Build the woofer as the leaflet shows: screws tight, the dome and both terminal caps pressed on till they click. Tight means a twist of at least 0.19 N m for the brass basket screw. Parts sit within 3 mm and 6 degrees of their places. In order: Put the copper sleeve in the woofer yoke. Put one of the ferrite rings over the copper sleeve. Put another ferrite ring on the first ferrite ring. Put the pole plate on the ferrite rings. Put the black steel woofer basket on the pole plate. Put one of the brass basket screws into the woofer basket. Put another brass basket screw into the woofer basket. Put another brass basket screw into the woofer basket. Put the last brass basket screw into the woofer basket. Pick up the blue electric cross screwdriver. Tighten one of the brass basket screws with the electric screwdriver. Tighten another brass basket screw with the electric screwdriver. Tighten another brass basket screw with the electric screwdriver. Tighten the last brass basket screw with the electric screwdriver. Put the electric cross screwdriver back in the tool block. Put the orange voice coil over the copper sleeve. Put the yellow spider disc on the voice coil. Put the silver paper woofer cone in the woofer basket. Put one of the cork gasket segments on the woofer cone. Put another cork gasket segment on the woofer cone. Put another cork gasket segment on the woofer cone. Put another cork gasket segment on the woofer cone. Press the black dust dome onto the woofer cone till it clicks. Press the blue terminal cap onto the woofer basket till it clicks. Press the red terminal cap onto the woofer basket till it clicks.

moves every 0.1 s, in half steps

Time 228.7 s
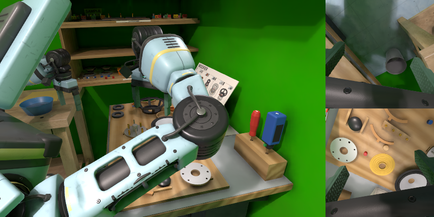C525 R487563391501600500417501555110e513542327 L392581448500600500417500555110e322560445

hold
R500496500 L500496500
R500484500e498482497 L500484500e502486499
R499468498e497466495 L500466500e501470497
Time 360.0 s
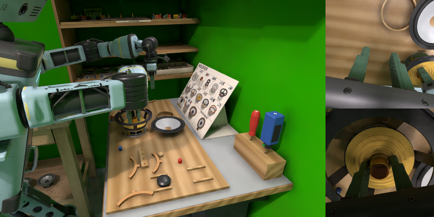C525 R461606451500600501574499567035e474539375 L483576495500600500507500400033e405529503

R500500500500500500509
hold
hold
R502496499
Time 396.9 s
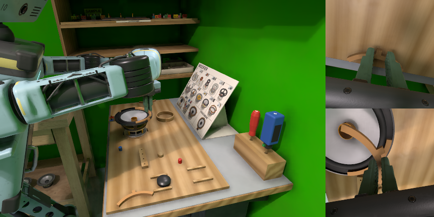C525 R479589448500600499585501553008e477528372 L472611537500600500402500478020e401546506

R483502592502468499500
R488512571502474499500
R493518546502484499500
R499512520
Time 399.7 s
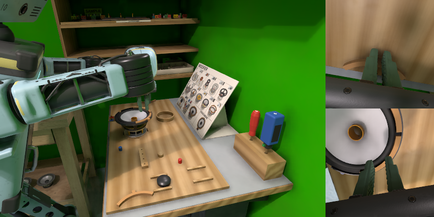C525 R474588441501600500593499537019e479526367 L472617537500600500402500479009e402549504

R492522396498546501500
R493522398498546501500
R493524398500546500500
R494524395500546500500
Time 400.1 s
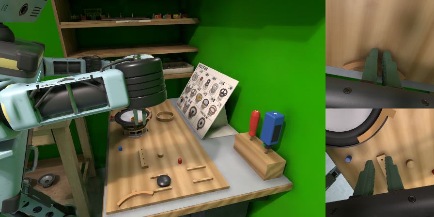C525 R472593419501600500600499503019e486525346 L472617537500600500402500479009e402549504

R492522396499546503500
R493522398499546503500
R493522398498544501500e500502405
R493522398498544501500e495502404
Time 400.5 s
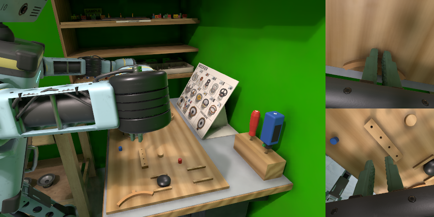C525 R471597396500600500595500470019e488526325 L472617537500600500402500479009e402549504

R494522400500544500500e488508401
R493524398498544501500e483514400
R493522398498546501500e474512399
R493524398498546501500
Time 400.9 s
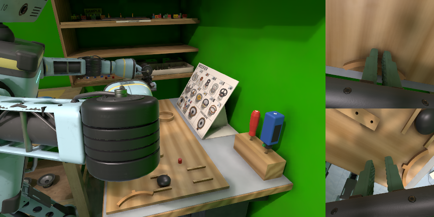C525 R469602374500600500579500439019e484528303 L472617537500600500402500479009e402549504

R494524400500544500500
R494528400500542500500
R495534419498534501500
R497542453498522501500
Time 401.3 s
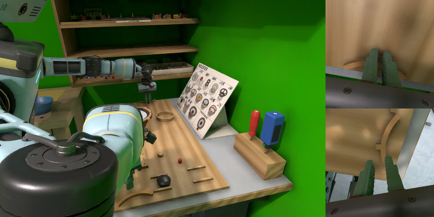C525 R468609355500600500559500419019e473533282 L472617536500600500402500479009e402549504

R499536481
R501516494
hold
R500500500
hold
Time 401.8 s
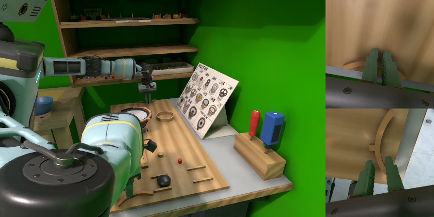C525 R468612354500600500558500418019e472535280 L472617537500600500402500479009e402549504

R501510502
R499526503
R498530501e507504510
R500520500
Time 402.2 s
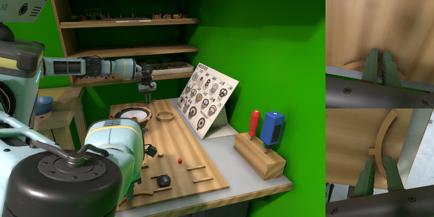C525 R468617354500600500558500418019e473537281 L472617537500600500402500479009e402549504

R501508502
hold
hold
R500498500500500500481
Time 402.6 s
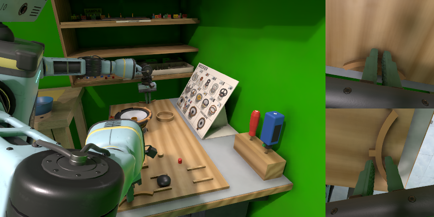C525 R468618354500600500558500418019e473537282 L472617537500600500402500479009e402549504

hold
hold
hold
hold
hold
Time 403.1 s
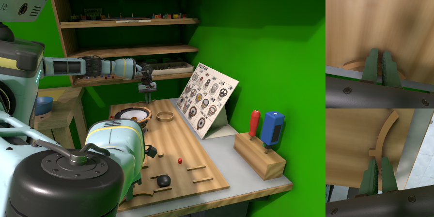C525 R468618354500600500558500418008e473537282 L472617537500600500402500479009e402549504

R500472500
R499444506
R491434533500494500500
R484442562500488500500
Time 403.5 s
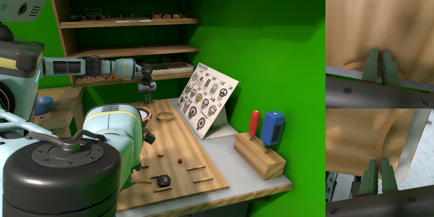C525 R467606359500600500560500420008e474533283 L472617537500600500402500479009e402548504

R480456584500486500500e549472590
R477470594500484500500e550474609
R475476597500482500500
R475476597500482500500
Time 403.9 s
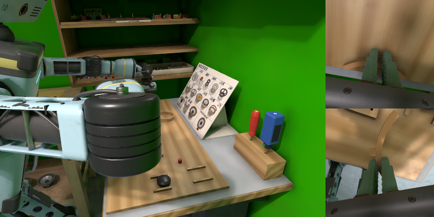C525 R462600379500600500569500428008e484528304 L472617537500600500402500479009e402549504

R475476597501484502500
R475476597501484502500e515484606
R475476597500482500500e505482610
R476476596502482499500e498484603
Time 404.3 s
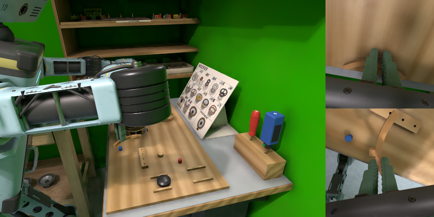C525 R456594400500600499578500438008e488525329 L472617537500600500402500479009e402549504

R476478596502482499500
R476478596501484502500
R475476597501484502500
R475476597502482499500
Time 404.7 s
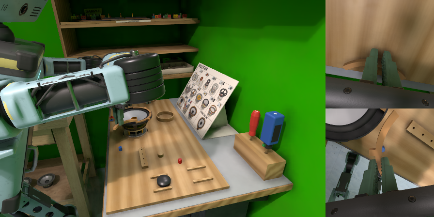C525 R451589421500600499585500448008e485523350 L472617537500600500402500479009e402549504

R476476596502482499500
R476476596502482499500
R476478596500484500500
R475480597500484500500
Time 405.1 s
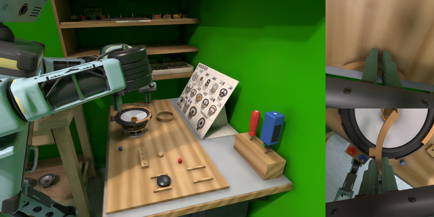C525 R447585440500600499591500458008e477522370 L472617537500600500402500479009e402549504

R475496595502484499500
R478514585503484501500
R487534552503490501500
R498544518
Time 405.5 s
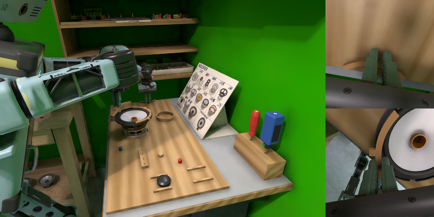C525 R442588457500600500595500468008e467526384 L471617537500600500402500479009e402549504

R503532501
hold
hold
L500500500
hold
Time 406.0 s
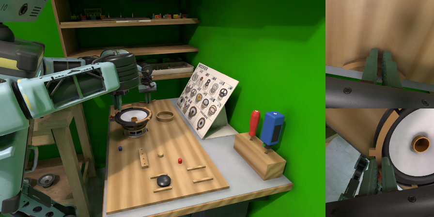C525 R442591457500600500595500468008e467528384 L472617537500600500402500479009e402549504

R500502500498498501500
R499504503497496499500
R499514503
R500522500500498500500
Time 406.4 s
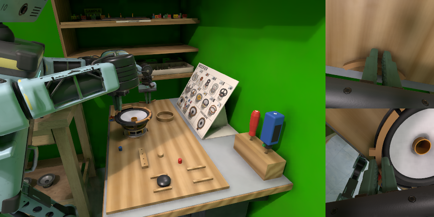C525 R442593457500600499595500470008e467529385 L472617537500600500402500479009e402549504

R500520500
R500514500
R500508500
hold
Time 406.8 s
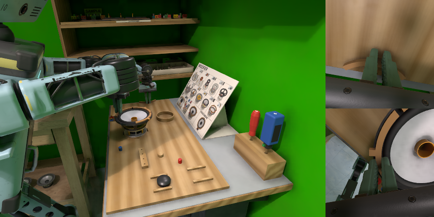C525 R442596457500600499595500470008e467531385 L472617537500600500402500479009e402549504

hold
R499502498500500500514
R499502498500500500507
R500500500
hold
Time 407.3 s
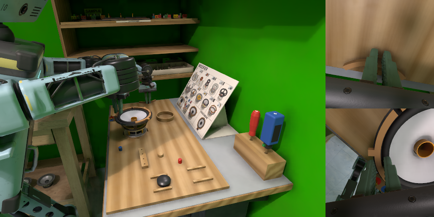C525 R442596457500600499595500470015e467531385 L472617537500600500402500479009e402549504

R500484500 L500484500
R500456500e499468498 L500456500
R510444483500498500540 L497428492500502500500
R529456454500494500540 L494412477500504500500
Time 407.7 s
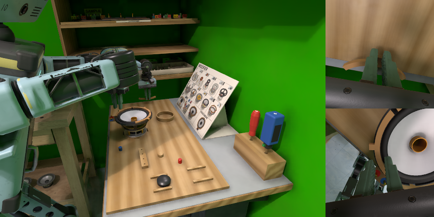C525 R443588456500600499596500471024e468525384 L472608536500600500402500479009e400544507

R543482429500492500533 L490420454498510501500
R552506416500492500500 L485438425498516501500
R554522412500490500500 L480460407498520501500
R554526412500490500500 L477476399498522501500
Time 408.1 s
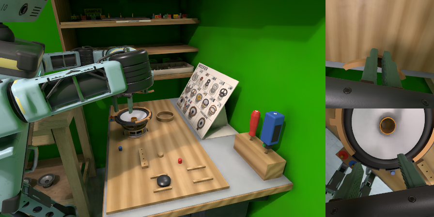C525 R453588439500600500597500477057e479524367 L469594522500600501401500490009e391538514

R552524413498490501500 L478486397498522501500e479488512
R554526412498490501500 L478490394498522501500
R554526412500490500500 L478490394498522501500
R554526412500490500500 L476492395498522501500
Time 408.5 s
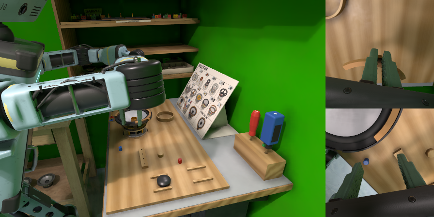C525 R465594420500600500599500485057e486527347 L464591500500600501400500506009e387536516

R553524411500490500500 L479490395498522501500
R554526412500490500500e507506408 L479490395498522501500
R554526412499490498500 L476490395498522501500
R554524412499490498500 L478488397498522501500
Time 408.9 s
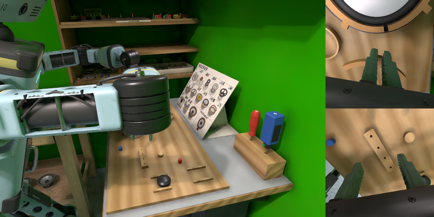C525 R477599401500600500600500493057e488529326 L459589477500600501403500523009e390536515

R553524411498490501500 L478488397498522501500
R554526412500490500500 L478490397498522501500
R552526413500490500500 L479490398498522501500e541490472
R552526413500490500500 L479488398498524501500
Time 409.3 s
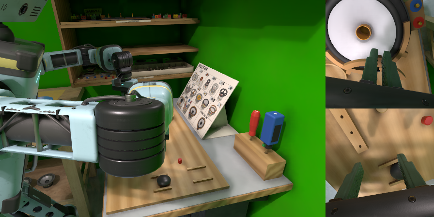C525 R488605381500600500600500500057e485532306 L454587455500600500408500539009e398534509

R546528425499492498500e480506439 L479490398500524500500
R531532447e486506461 L478496397500522500500
R520524472500498500500 L481510416498518501500
R508512490 L488526450498510501500
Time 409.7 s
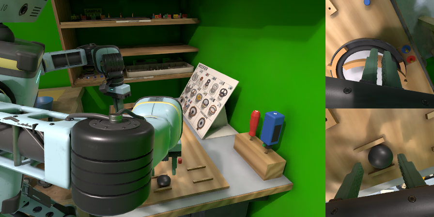C525 R495611369500600500600500505057e482534296 L450586434500600501415500553009e409534500

R502504499 L494530480498504501500
L498516494
hold
hold
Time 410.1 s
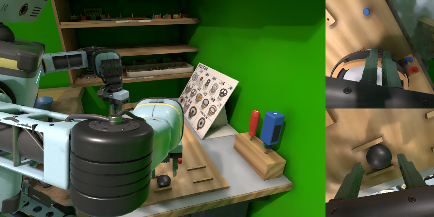C525 R495611369500600500600500505057e481534296 L449590431499600500416500555009e410536499

L500500500
R498510501
R498530501 L501502497502500499500
R497536499 L501508497
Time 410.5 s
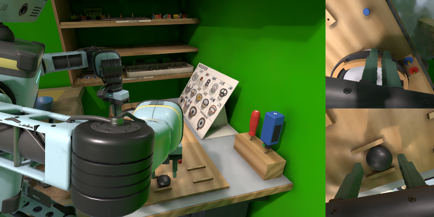C525 R495614369500600500600500505057e482536297 L449590431500600500416500555009e410536498

R499524498 L501518497
R500510500500500500483 L500522500
L498518501
L500512500
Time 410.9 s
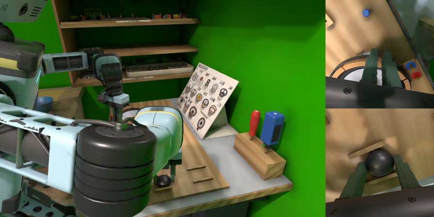C525 R495617369500600500600500505045e482537297 L449594431500600501416500555009e410538498

hold
hold
R500500500500500500495
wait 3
L500500500500500500514
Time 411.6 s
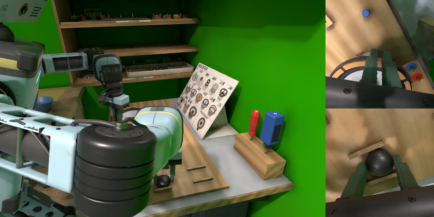C525 R495617369500600500600500505044e482537297 L449595430500600501416500555009e410539498

L500500500500500500506
hold
hold
R501484502 L501484504
R499454503 L503456508
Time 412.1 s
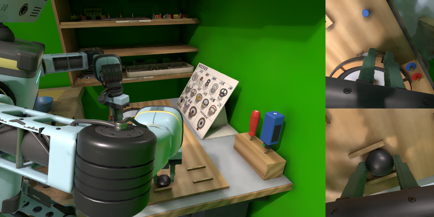C525 R495616369500600500600500505044e482537297 L449594431500600501416500555015e410538498

R492434520 L507444532
R480434548e513468533 L515456567
R467446576e521472563 L521472595
R461460592e524480581 L525482607
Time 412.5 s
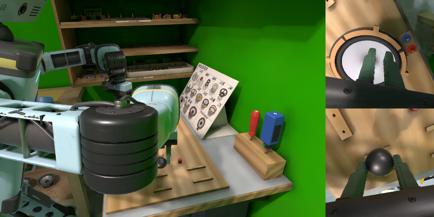C525 R492604376500600500600500505044e484531304 L451584440500600501416500555015e404533505

R461470595500502500500e522486592 L526486606
R461472595e517486595 L525484604
R461472595 L524482602
R459472596 L524484605
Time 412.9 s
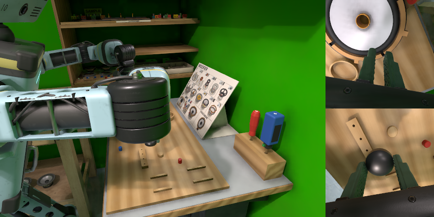C525 R483596399500600500600500504044e488528324 L457580466499600500416500555015e394532512

R459472596500502500500 L524486605
R459472596 L525486604
R461472595 L525484604
R461472595e478484595 L524484605502498499500e489486505
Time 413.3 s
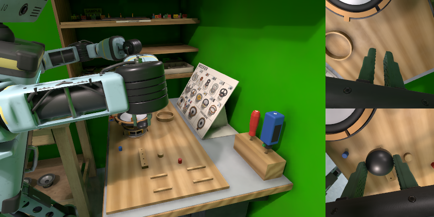C525 R474590420500600499600500503044e486526345 L462577489499600500416499555015e390531515

R461472595501502502500e472484594 L521486595
R459472596 L518488575
R459482596 L513496547
R461494595 L506496520
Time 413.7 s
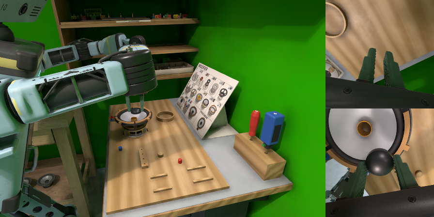C525 R465585441500600499600501502044e479523366 L466575506499600500416500554015e389529515

R469518572502502499500
R485540535
R498542508
R502524499
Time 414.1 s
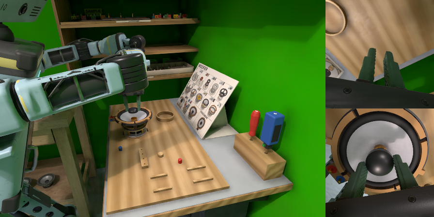C525 R461591451500600500600500501044e474527375 L466575506499600500416500554015e389529515

hold
hold
hold
hold
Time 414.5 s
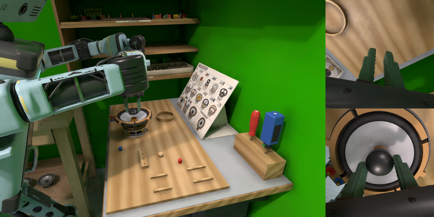C525 R461592451500600500600500501044e474528375 L466575506500600500416500554015e389529515

R499504498497500499500
R499520498
R498534501
R500534500
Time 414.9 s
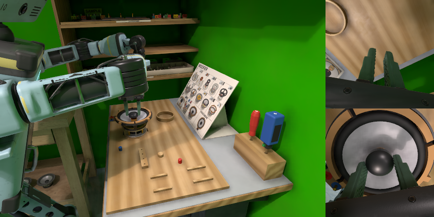C525 R461596451500600499600500501044e474530376 L466575506500600500416500554015e389529515

R502528499
R500516500
hold
hold
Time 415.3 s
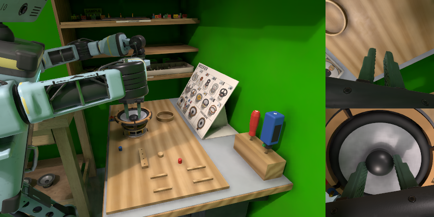C525 R461599451500600499600500501044e474532376 L466575506500600500416500554015e389529515

hold
R502504499
R502508499
R500508500
R500508500
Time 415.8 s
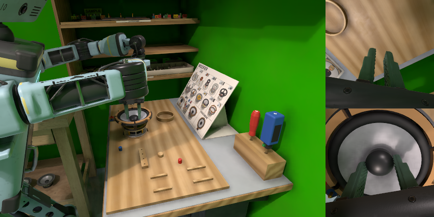C525 R461600451500600499600500501044e474532376 L466574506500600500416500554015e389529515

hold
hold
R500508500
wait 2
R500504500
R500502500
R500500500
R500500500500500500514
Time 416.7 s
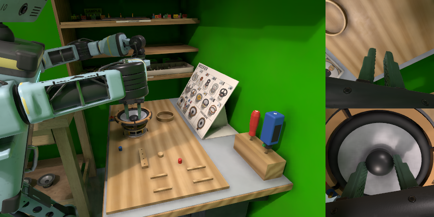C525 R461600451500600499600500501046e474532376 L466575506500600500416500554015e389529515

R500500500502500499505
R500496500
R500474500500500500500
R499450496500502500476
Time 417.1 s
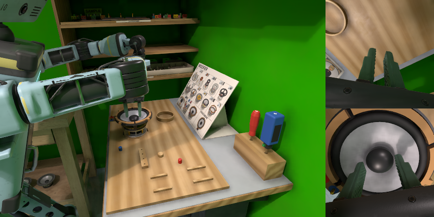C525 R461596451501600500600499501042e474531376 L466575506500600500416500554015e389529515

R490446471500516500500
R479456441498530501500
R476472419498542501500
R475488410501548502500e532474430
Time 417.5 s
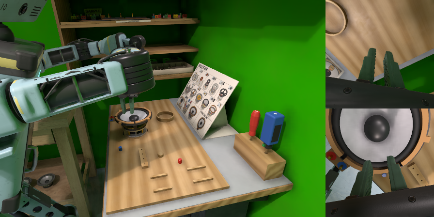C525 R457588438501600500597499476025e479524367 L466575506500600500416500554015e389529515

R473502407501548502500
R471510408498548501500
R472530417498544501500
R477554431498538501500
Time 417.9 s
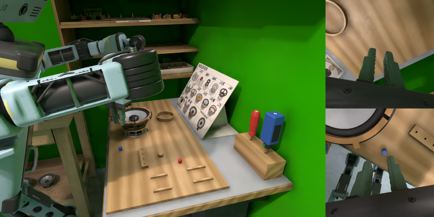C525 R451592419500600501584500446025e484522352 L466574506500600500416500554015e389529515

R487576456498522501500
R495586482498508501500
R498576497
R500556500500502500500
